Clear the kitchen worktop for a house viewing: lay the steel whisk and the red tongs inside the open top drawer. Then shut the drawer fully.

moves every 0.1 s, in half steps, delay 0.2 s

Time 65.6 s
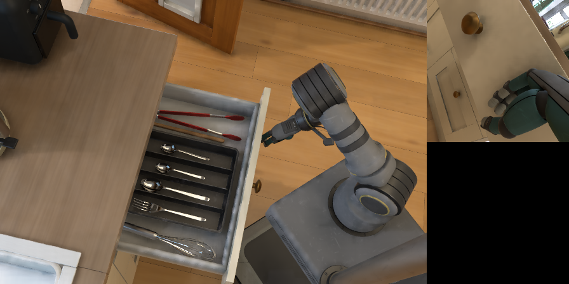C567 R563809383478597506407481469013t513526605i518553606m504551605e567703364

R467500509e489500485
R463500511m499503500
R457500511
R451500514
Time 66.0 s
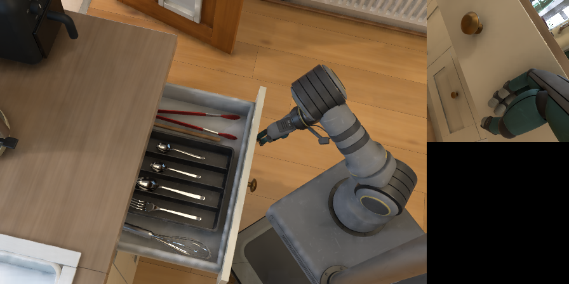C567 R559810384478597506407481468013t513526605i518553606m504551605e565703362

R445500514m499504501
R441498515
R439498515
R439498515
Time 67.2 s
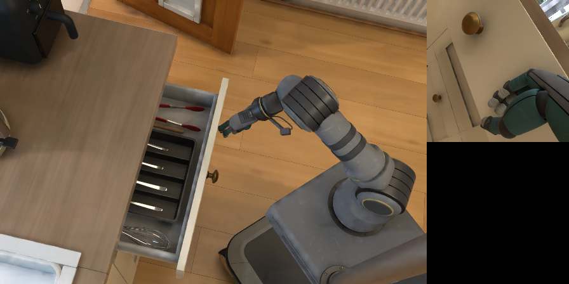C567 R533810390478597505407481468014t513526605i518553606m504552605e561704357

R439498515
R439498515
R437498515m499504501
R437498513
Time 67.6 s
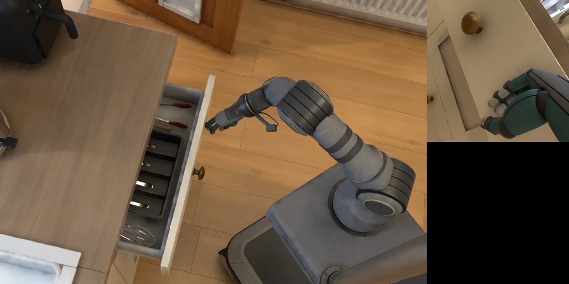C567 R524810392478597505407481469014t513526605i518553606m504552605e559705355

R437498513
R439498513
R439498513
R439498515
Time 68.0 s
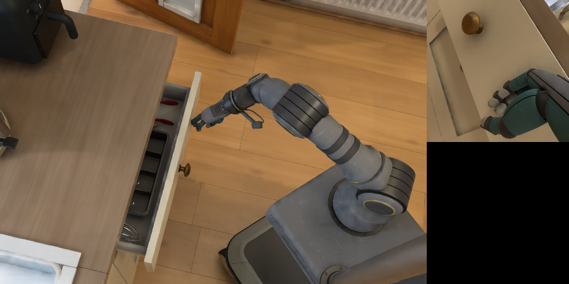C567 R514810394478597505407481469014t513526605i518553606m503553605e557708355

R443498513
R445498512
R451496510
R455496510
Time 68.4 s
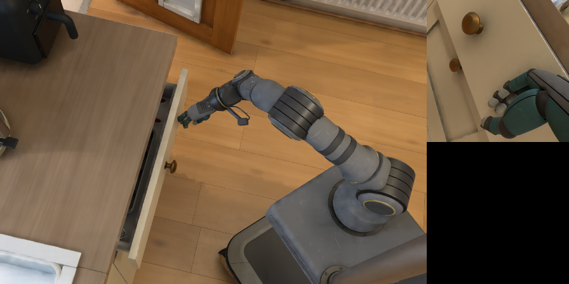C567 R505810396478597505407481469014t513526605i518553606m503553605e556711355

R463496509
R469498509
R474498506m500502501
R478498506
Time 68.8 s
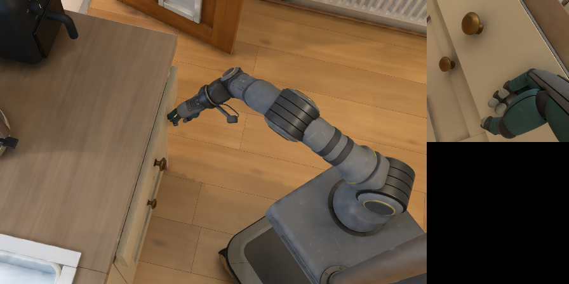C567 R499809398478597505407481469014t513526605i518553606m503553605e555713355

Rm500502500
R492498503
hold
hold
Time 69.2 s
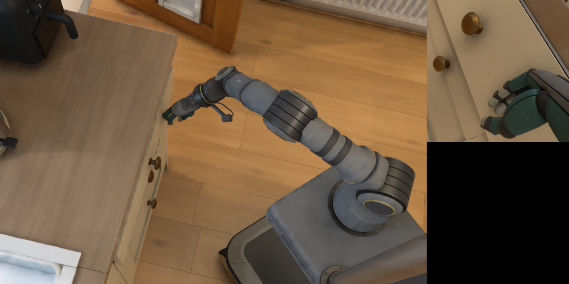C567 R496809398478597506407481469015t513526605i518553606m503554605e554714356

R500498502
Rm499500500
R498498502
R496498502m500499500
R494500502
R494500502
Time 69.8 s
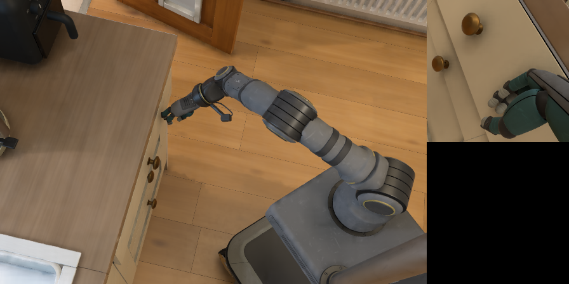C567 R496809398478597506407481469015t513526605i518553606m503554605e554714356

R494500502
R494498502m500499500
R492498503
R492498503
